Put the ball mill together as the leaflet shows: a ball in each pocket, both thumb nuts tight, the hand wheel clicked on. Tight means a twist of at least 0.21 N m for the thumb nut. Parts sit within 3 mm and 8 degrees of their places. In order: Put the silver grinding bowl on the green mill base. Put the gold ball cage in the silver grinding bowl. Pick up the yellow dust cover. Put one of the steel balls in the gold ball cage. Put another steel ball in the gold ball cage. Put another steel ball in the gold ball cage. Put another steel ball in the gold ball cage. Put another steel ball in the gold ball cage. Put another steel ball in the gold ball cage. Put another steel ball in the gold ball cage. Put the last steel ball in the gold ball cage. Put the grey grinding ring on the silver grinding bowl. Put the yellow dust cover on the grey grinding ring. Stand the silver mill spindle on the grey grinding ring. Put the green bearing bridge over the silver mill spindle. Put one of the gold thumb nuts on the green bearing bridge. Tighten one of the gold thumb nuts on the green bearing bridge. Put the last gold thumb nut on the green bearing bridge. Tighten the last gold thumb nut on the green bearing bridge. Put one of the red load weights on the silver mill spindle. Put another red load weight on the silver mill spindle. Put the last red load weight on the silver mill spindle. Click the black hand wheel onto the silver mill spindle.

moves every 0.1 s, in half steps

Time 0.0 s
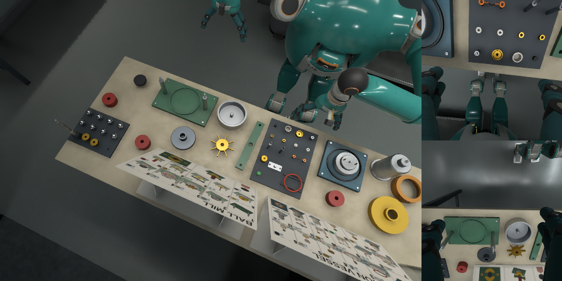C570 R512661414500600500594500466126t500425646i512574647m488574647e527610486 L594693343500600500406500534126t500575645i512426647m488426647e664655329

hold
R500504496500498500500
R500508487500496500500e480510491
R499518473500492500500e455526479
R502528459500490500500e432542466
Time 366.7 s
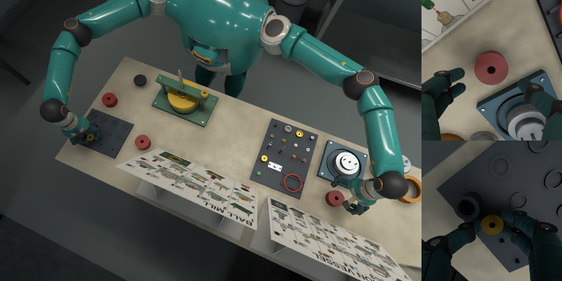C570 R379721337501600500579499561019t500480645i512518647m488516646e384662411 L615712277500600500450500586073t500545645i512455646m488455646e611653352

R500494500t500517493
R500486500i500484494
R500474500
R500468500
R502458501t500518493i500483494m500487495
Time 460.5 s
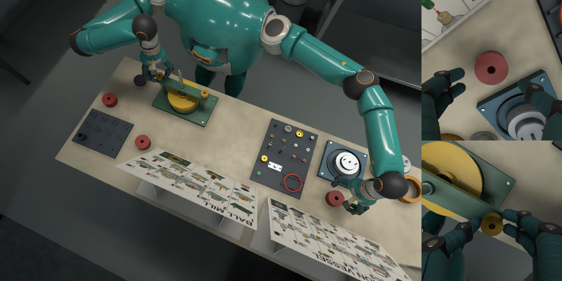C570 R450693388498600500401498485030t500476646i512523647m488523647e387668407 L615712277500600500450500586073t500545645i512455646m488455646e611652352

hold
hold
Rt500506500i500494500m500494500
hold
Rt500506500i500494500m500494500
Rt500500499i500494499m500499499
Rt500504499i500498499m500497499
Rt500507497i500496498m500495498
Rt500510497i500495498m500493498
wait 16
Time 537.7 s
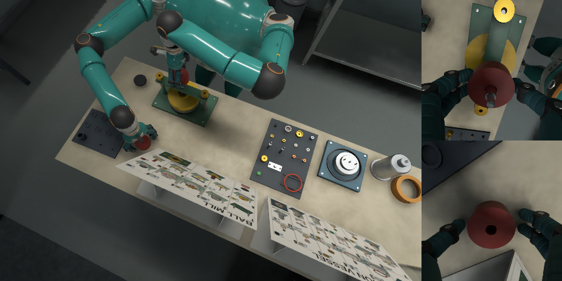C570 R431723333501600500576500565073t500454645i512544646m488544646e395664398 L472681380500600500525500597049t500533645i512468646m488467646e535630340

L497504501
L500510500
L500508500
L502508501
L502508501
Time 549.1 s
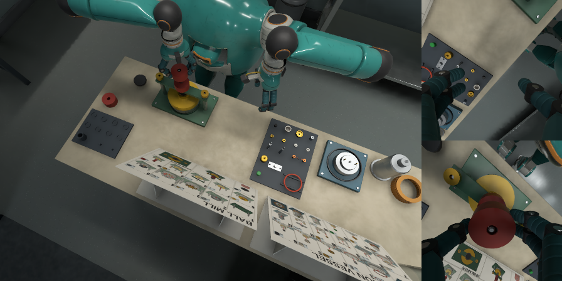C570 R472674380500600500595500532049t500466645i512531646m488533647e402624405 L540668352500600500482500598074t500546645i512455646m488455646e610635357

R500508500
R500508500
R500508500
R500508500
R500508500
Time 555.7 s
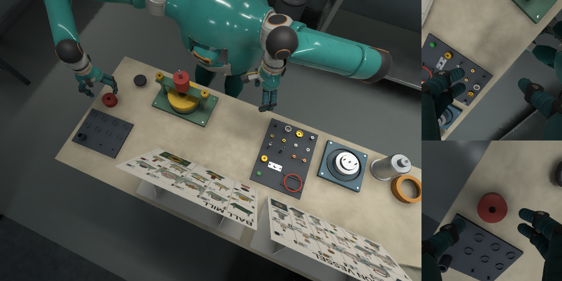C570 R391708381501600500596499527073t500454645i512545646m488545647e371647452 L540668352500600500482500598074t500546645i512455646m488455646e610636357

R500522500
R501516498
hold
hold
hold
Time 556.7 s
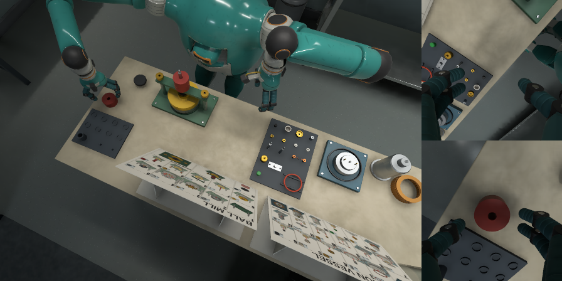C570 R391714381501600500596499527073t500454645i512545646m488545647e370648452 L540668352500600500482500598074t500546645i512455646m488455646e610636357

R502524501
R502526501
R500524500
R500520500
R502518501
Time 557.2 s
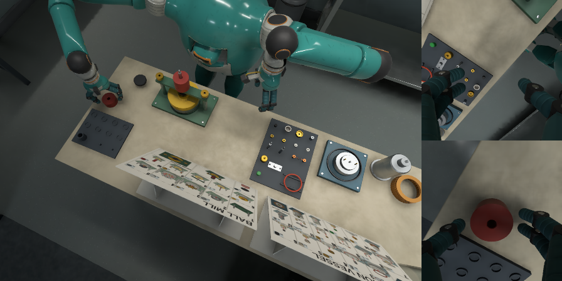C570 R392721381501600500596499527073t500454645i512545646m488545647e370650451 L540668352500600500482500598074t500546645i512455646m488455646e610636357

R502516501
R502514501
R500510500
R498508499
hold
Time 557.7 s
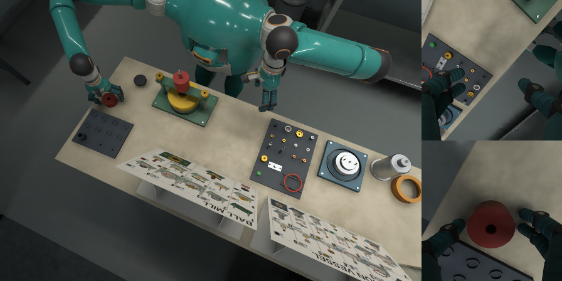C570 R392724381501600500596499527073t500454645i512545646m488545647e370651451 L540668352500600500482500598074t500546645i512455646m488455646e610636357

hold
Rt500505500i500496500m500496500
Ri500495500m500495500
Rt500505500i500495500m500495500
Rt500505500i500495500m500495500
Rt500505500i500495500m500495500
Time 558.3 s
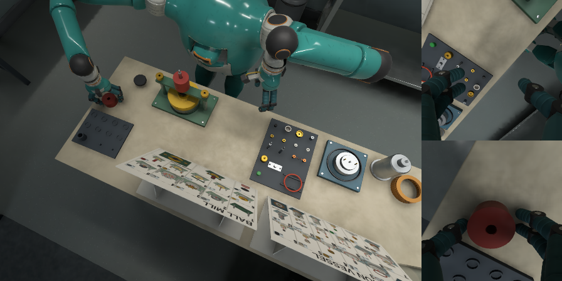C570 R392724381501600500596499527063t500460645i512540646m488540647e370651451 L540668352500600500482500598074t500546645i512455646m488455646e610636357

Rt500505500i500495500m500495500
Rt500505500i500495500m500495500
Rt500499500i500495500m500495500
Rt500499500i500495500m500495500
R502500501i500495500m500495500
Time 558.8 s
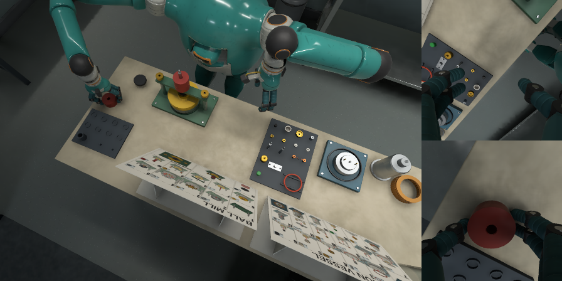C570 R392724381501600500596499527054t500462645i512533647m488533647e370651451 L540668352500600500482500598074t500546645i512455646m488455646e610636357

Rt500501500i500499500m500499500
Rt500511498i500494499m500494499
Rt500521495i500487497m500487497
Rt500527492i500481495m500481495
Rt500525493
R500498500t500526493i500480495m500479495
R500492500
R500486500
R500474500
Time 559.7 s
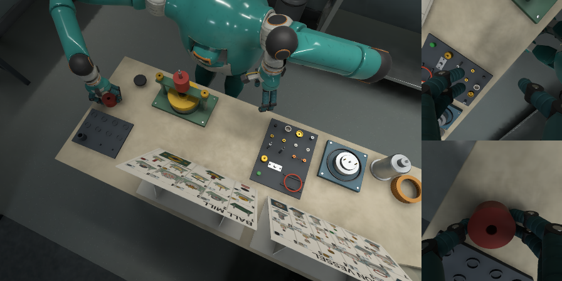C570 R392723381501600500596499527049t500465645i512531646m488531647e370651451 L540668352500600500482500598074t500546645i512455646m488455646e610636357

R500466500
R498456499
R498450499
R503446499
R507442499
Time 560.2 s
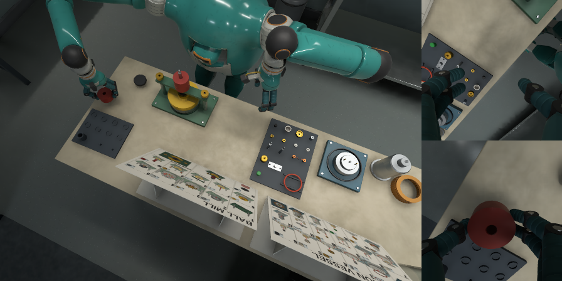C570 R392712381501600500596499527049t500465645i512531646m488531647e370648452 L540668352500600500482500598074t500546645i512455646m488455646e610636357

R512434497
R519430493
R531430490e507478479
R542430486e509476471
R550434483500498500500
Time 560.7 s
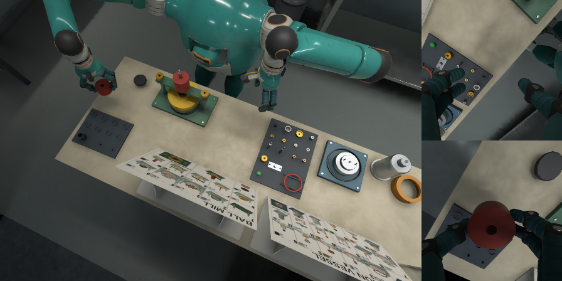C570 R398695379501600500596499527049t500465645i512531646m488531647e372643448 L540668352500600500482500598074t500546645i512455646m488455646e610635357

R553438481
R553440481500498500500
R553438481500498500500
R555440481
R559442483500498500500
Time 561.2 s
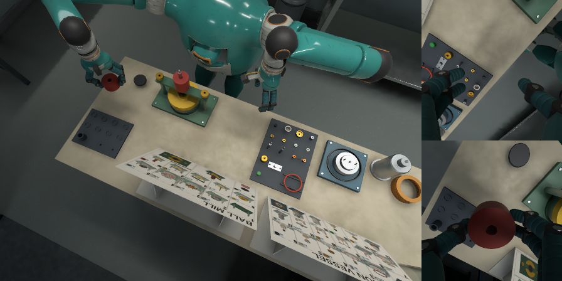C570 R411680374501600500596500529049t500465645i512531646m488532647e376638436 L540668352500600500482500598074t500546645i512455646m488455646e610635357

R562446485
R567450485500498500500
R569460484500498500500e534472452
R574470484e535472452
R576476484e536478451
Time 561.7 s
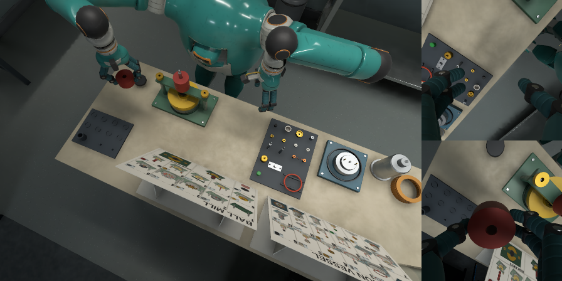C570 R430668369500600500595500530049t500465645i512531646m488532647e384632423 L540668352500600500482500598074t500546645i512455646m488455646e610636357

R577478487500498500500e537478453
R576484489e541482455
R573484490e541482459
R570486491e540484461
R567482494e539480468
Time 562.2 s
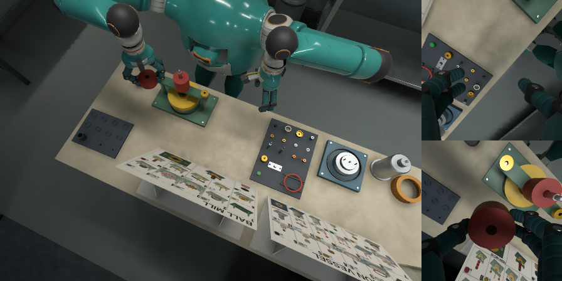C570 R449664366500600500595500531049t500466645i512531646m488532647e395626411 L540668352500600500482500598074t500546645i512455646m488455646e610635357

R559492497e535488472
R554494498e533490476
R550494501498498499500e529488480
R548494507
R543498511
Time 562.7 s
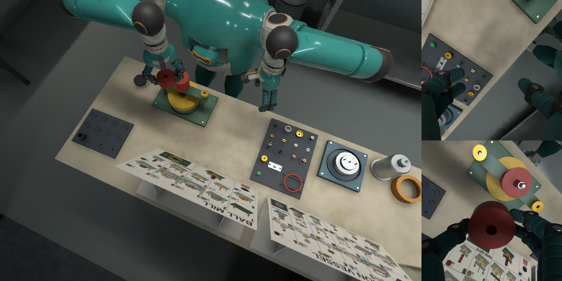C570 R465662366500600499595500532049t500466645i512531646m488532647e404623404 L540667352500600500482500598074t500546645i512455646m488455646e610635357

R537500511
R532498508501500498500
R527498508
R523498506
R519498507
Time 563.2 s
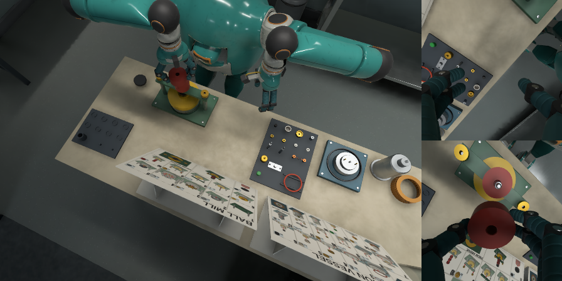C570 R474663368501600500595499532049t500466645i512531646m488532647e408622401 L540668352500600500482500598074t500546645i512455646m488455646e610635357

R515498505
R509498504
hold
R502496501
hold
hold
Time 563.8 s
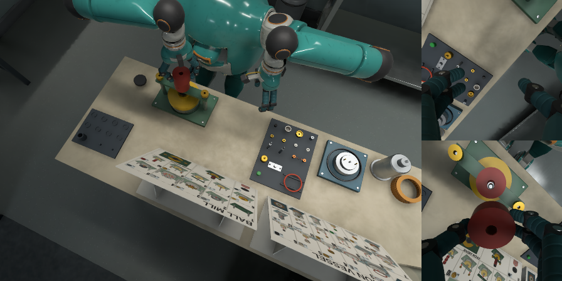C570 R476663369501600500595499532049t500466645i512531646m488532647e410621401 L540668352500600500482500598074t500546645i512455646m488455646e610635357

R497498505
R497498512
R493496519
R492496527
R492496532
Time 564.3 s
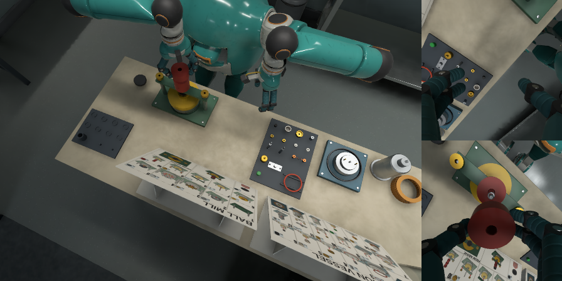C570 R475663373501600500595499532049t500466645i512531646m488532647e407621402 L540668352500600500482500598074t500546645i512455646m488455646e610635357

R492496532
R492498527
R493500525
R495504515
R498508508
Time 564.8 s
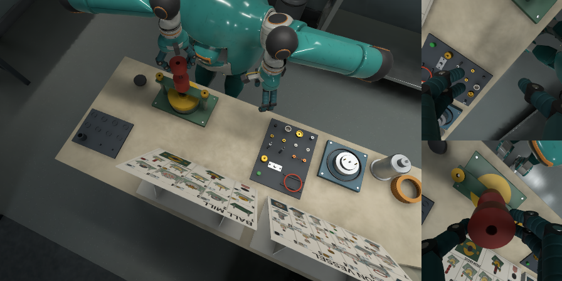C570 R473664380501600500595499532049t500466645i512531646m488532647e404621406 L540668352500600500482500598074t500546645i512455646m488455646e610635357

R501508503
R500506500
R500502500
hold
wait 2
R500500500
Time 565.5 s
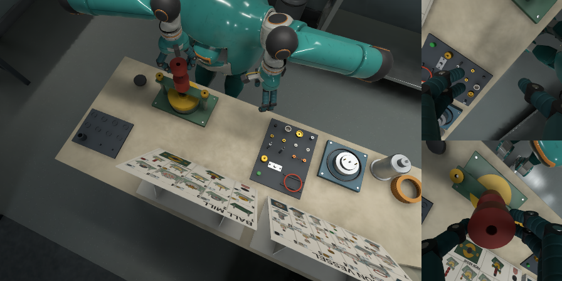C570 R473666380501600500595499532049t500466645i512531646m488532647e403622405 L540668352500600500482500598074t500546645i512455646m488455646e610635357

R499504502
R501508503
R502508501
R502508501
R500510500
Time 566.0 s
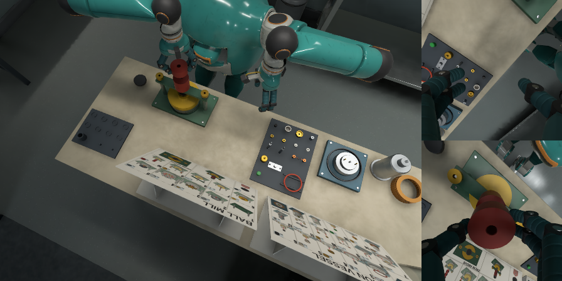C570 R473668380501600500595499532049t500466645i512531646m488532647e403623405 L540668352500600500482500598074t500546645i512455646m488455646e610635357

R500510500
R500508500
R500508500
R500508500
R500508500
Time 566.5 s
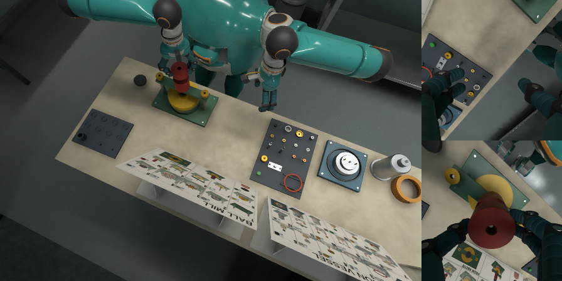C570 R473672380501600500595499532049t500466645i512531646m488532647e403624404 L540668352500600500482500598074t500546645i512455646m488455646e610635357

R499508502
R499508502
R500508500
R500508500
R500508500
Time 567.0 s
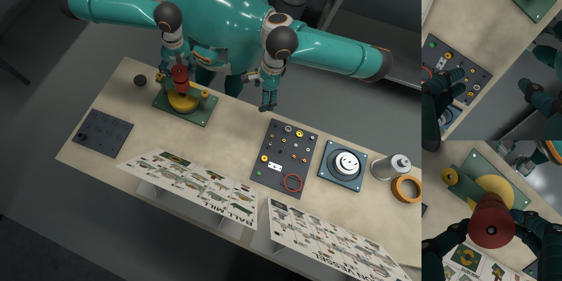C570 R473675380501600500595499532049t500466645i512531646m488532647e402626404 L540668352500600500482500598074t500546645i512455646m488455646e610635357

R500508500
R500508500
R500508500
R499508502
R501508503
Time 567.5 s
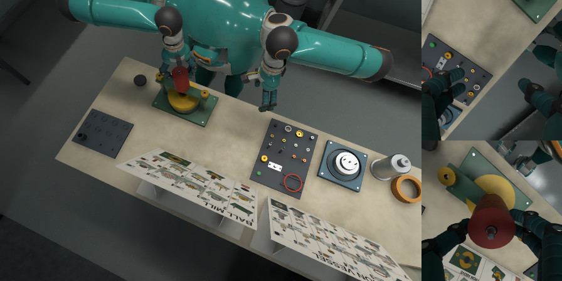C570 R473678380501600500595499532049t500466645i512531646m488532647e402627404 L540668352500600500482500598074t500546645i512455646m488455646e610635357

R500496500
R500496500
hold
hold
hold
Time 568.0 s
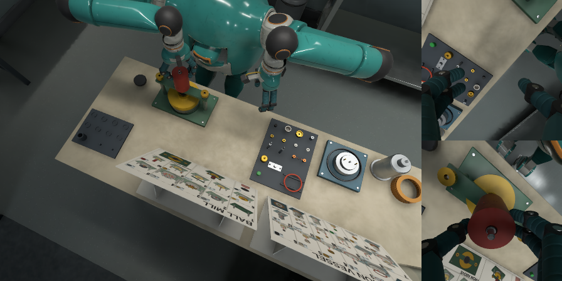C570 R473678380501600500595499532049t500466645i512531646m488532647e402627404 L540668352500600500482500598074t500546645i512455646m488455646e610635357

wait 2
R500502500t500519496i500485497m500484496
Rt500506499i500495499m500494499
R500500500t500499500i500501500m500501500
Rt500498500i500502500m500502500
Rt500498500i500503500m500503500
Rt500497500i500504500m500504500
Rt500489500i500512500m500512500
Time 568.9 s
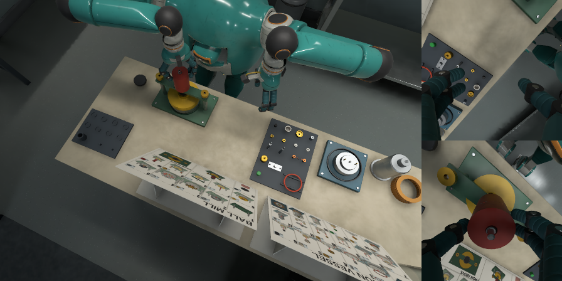C570 R473678380501600500595499532057t500461645i512535646m488536647e402627403 L540668352500600500482500598074t500546645i512455646m488455646e610635357

Rt500491500
Rt500495500m500508500
Rt500499500m500503500
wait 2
R500492500
R498482499
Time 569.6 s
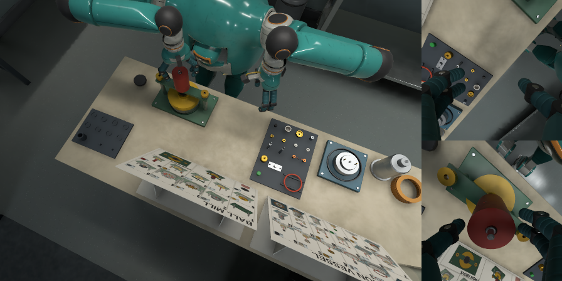C570 R473677380501600500595499532074t500454645i512545646m488545647e402627404 L540668352500600500482500598074t500546645i512455646m488455646e610635357

R498470499499500502500
R500458500
R495444502
R480440506t500501500i500499500m500499500
R451460515500498500500
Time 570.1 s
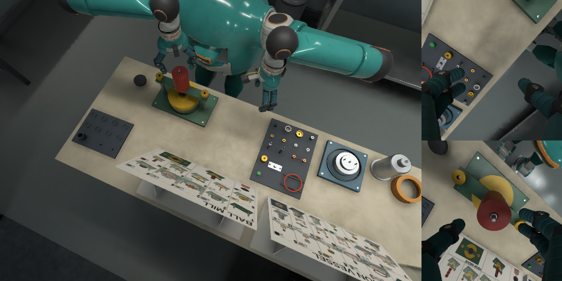C570 R471665381500600499595500532074t500454645i512545646m488545647e402622407 L540668352500600500482500598074t500546645i512455646m488455646e610635357

R424486522500496500500
R409502526501494503500
R405508529501494503500t500501500
R404510526500494500500i500499500m500499500
R405514524500496500500
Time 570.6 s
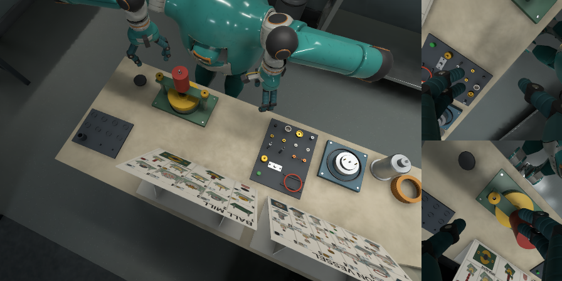C570 R447665387500600499593500536072t500455645i512544646m488544647e385627424 L540668352500600500482500598074t500546645i512455646m488455646e610635357

R412530528502496501500t500504500i500496500m500497500
R425550533502494501500t500501500i500499500m500499500
R442568535
R455578536499496502500e474526576
R462582535499496502500
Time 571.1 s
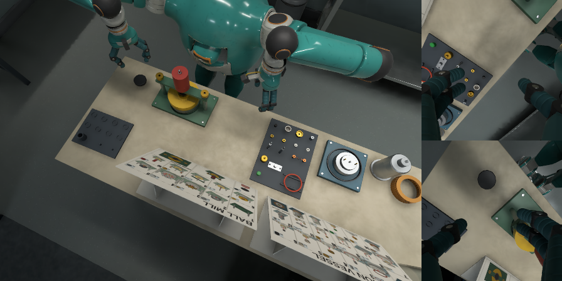C570 R429679396500600499592500540069t500457645i512542646m488543647e374636445 L540668352500600500482500598074t500546645i512455646m488455646e610635357

R468578531500496500500
R471572529500496500500
R475566526
R484562521500498500500
R493558515
